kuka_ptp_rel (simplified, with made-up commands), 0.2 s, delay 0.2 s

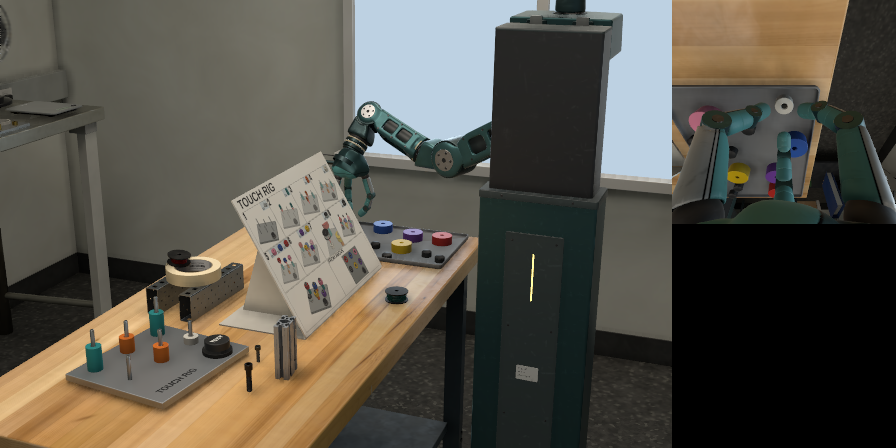R joints -73 52 59 40 -99 112, 180 555 59, 0 0 -100, 88 -47 0, 38, tips 0 -28 153, 24 14 152, -24 14 153. Torso joints 576. Base. Camera -1958 -395 780, 86 40 -31, 42 -91 -1

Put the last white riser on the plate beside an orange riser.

PTP_REL {A1 -0.05, A2 -0.31, A3 -1.90, A4 -0.07, A5 1.32, A6 -1.68}
GRIP(38.3)
